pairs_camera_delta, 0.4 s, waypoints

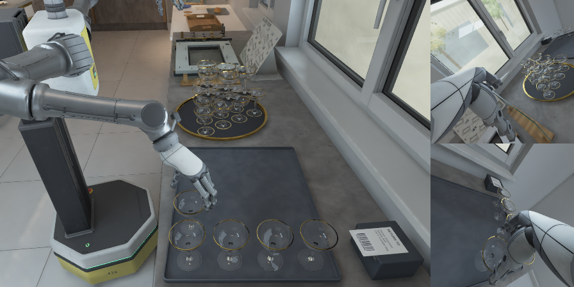R -58 128 789, -1 81 59, 83 33 -44, 104, tips 9 -10 133, 25 112 135, 6 112 136, -11 113 131. L -227 -665 1482, 28 85 45, -87 3 49, 104, tips 9 10 133, 25 -112 135, 6 -113 135, -11 -113 131. Base. Camera 704, 0 -81 -58

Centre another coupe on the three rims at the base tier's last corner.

R: position x=-1 y=+28 z=+20 rotation rx=-0.2 ry=+0.1 rz=-0.1 thumb thumb_x=+0 thumb_y=+0 thumb_z=+0 index index_x=+0 index_y=+0 index_z=+0 middle middle_x=+0 middle_y=+0 middle_z=+0 ring ring_x=+0 ring_y=+0 ring_z=+0 | L: position x=+0 y=+0 z=+0 rotation rx=-0.1 ry=+0.0 rz=+0.0 index index_x=+0 index_y=+0 index_z=+0 middle middle_x=+0 middle_y=+0 middle_z=+0 | base forward=+0 left=+0 turn_left=+0.0
